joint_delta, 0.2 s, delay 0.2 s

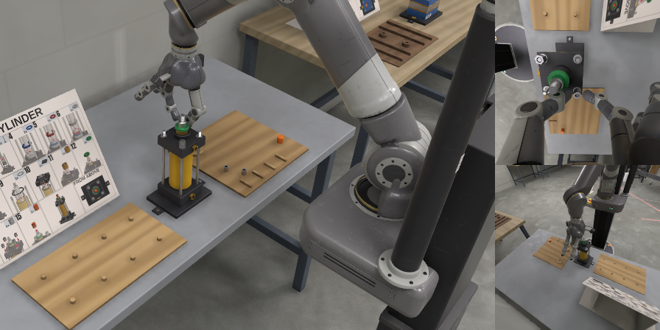R joints -21 34 -27 98 2 62 -29, 621 0 222, 0 0 -100, 100 -3 0, 19, tips 0 -22 176, 30 124 157, 0 20 178, -30 123 158. Torso joints 830. Base. Camera -253 967 1101, 44 -65 -62, -78 -62 10

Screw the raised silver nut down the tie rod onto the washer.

R545490561499458491311501t500500500i500500500m500500500r500503497
